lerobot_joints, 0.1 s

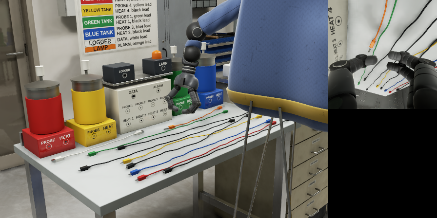R joints 92 58 -123 100 -46 8 -61, 709 -378 80, 3 31 -95, -98 -20 -9, 23, tips 0 -23 158, 15 22 160, -15 22 160. Torso joints 852. Base. Camera -270 896 575, 62 -73 -28, -77 -64 -3
{"j1.pos": 91.9, "j2.pos": 58.0, "j3.pos": -122.7, "j4.pos": 100.0, "j5.pos": -46.2, "j6.pos": 8.1, "j7.pos": -61.3, "grip.pos": 15, "thumb_x.pos": 0.0, "thumb_y.pos": -23.5, "thumb_z.pos": 158.3, "index_x.pos": 15.2, "index_y.pos": 22.1, "index_z.pos": 160.1, "middle_x.pos": -15.2, "middle_y.pos": 22.0, "middle_z.pos": 159.7, "t1.pos": 851.8, "forward.pos": 0.0, "left.pos": 0.0, "turn_left.pos": 0.0}

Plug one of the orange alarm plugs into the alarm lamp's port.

{"j1.pos": 91.5, "j2.pos": 56.9, "j3.pos": -122.5, "j4.pos": 99.4, "j5.pos": -46.6, "j6.pos": 6.8, "j7.pos": -59.0, "grip.pos": 12, "thumb_x.pos": 0.0, "thumb_y.pos": -20.5, "thumb_z.pos": 158.3, "index_x.pos": 15.2, "index_y.pos": 19.1, "index_z.pos": 160.1, "middle_x.pos": -15.2, "middle_y.pos": 19.0, "middle_z.pos": 159.7, "t1.pos": 851.7, "forward.pos": 0.0, "left.pos": 0.0, "turn_left.pos": 0.0}
